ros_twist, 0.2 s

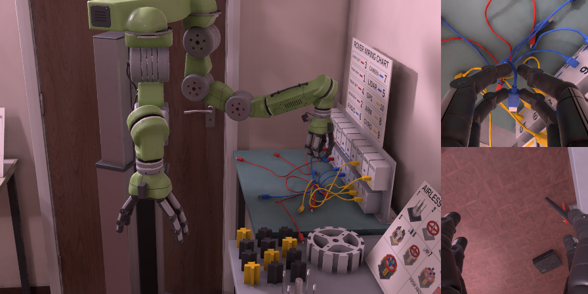R 297 -618 265, 0 0 -100, 100 7 0, 126, tips 18 -74 147, 18 74 147, -18 74 147, -18 -74 147. L 519 247 155, 0 0 -100, 52 85 0, 5, tips 18 10 147, 18 -11 146, -18 -14 147, -18 13 148. Base. Camera 847 -1629 918, -33 87 -37, 93 36 1

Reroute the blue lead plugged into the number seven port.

right_twist: {linear: {x: 0.000, y: 0.000, z: 0.000}, angular: {x: 0.00, y: 0.00, z: 0.00}}
right_gripper: {position: 0.126}
right_thumb: {thumb_x: 0.000, thumb_y: 0.000, thumb_z: 0.000}
right_index: {index_x: 0.000, index_y: 0.000, index_z: 0.000}
right_middle: {middle_x: 0.000, middle_y: 0.000, middle_z: 0.000}
right_ring: {ring_x: 0.000, ring_y: 0.000, ring_z: 0.000}
left_twist: {linear: {x: -0.024, y: -0.031, z: 0.030}, angular: {x: -0.01, y: 0.02, z: -0.71}}
left_gripper: {position: 0.003}
left_thumb: {thumb_x: 0.000, thumb_y: 0.000, thumb_z: 0.000}
left_index: {index_x: 0.000, index_y: 0.000, index_z: 0.000}
left_middle: {middle_x: 0.000, middle_y: 0.006, middle_z: -0.001}
left_ring: {ring_x: 0.000, ring_y: -0.006, ring_z: -0.006}
cmd_vel: {linear: {x: 0.000, y: 0.000}, angular: {z: 0.00}}
